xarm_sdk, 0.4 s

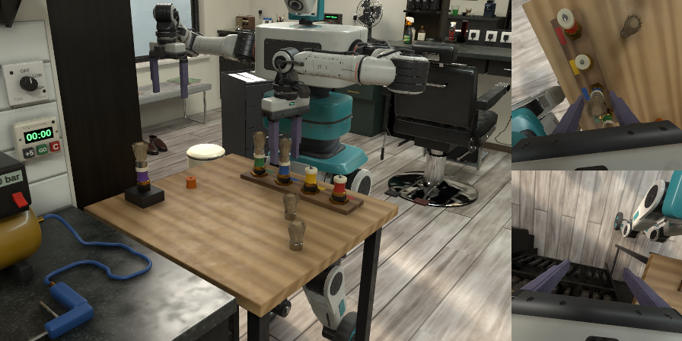R 256 -422 180, 0 0 -100, 0 100 0, 128. L 352 123 92, 0 0 -100, 96 -28 0, 61. Base. Camera 1379 803 542, -74 -56 -37, -61 80 0
right.set_servo_cartesian([255.9, -421.7, 180.1, 180.0, 0.0, 180.0])
right.set_gripper_position(850)
left.set_servo_cartesian([352.3, 122.9, 92.4, -179.9, -0.2, 73.8])
left.set_gripper_position(408)
base.move(0.0, 0.0, 0.0)

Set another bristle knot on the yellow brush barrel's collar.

right.set_servo_cartesian([255.9, -421.7, 180.2, 180.0, 0.0, 180.0])
left.set_servo_cartesian([352.2, 122.7, 97.4, -180.0, -0.1, 75.7])
left.set_gripper_position(412)
